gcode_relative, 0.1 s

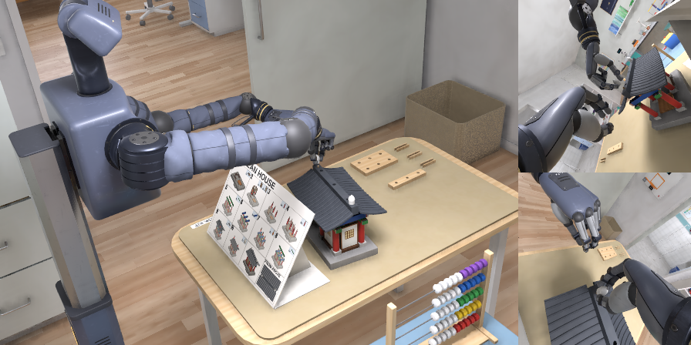R 656 50 255, 1 0 -100, 83 55 1, 10, tips 14 34 124, 23 60 125, 6 59 125, -10 42 58, -22 41 52. L 675 174 248, 45 -45 -77, -10 83 -55, 16, tips 15 -31 125, 24 -62 125, 6 -62 125, -10 -41 66, -22 -39 60. Base. Camera -219 -1291 1263, 38 75 -55, 86 -50 -9

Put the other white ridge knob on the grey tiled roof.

T1 G91 G1 X0.8 Y-0.6 Z-2.0 A-0.3 B-0.8 C0.0 S0.0
T2 G91 G1 X0.0 Y0.0 Z0.0 A0.0 B0.0 C0.0 S16.2
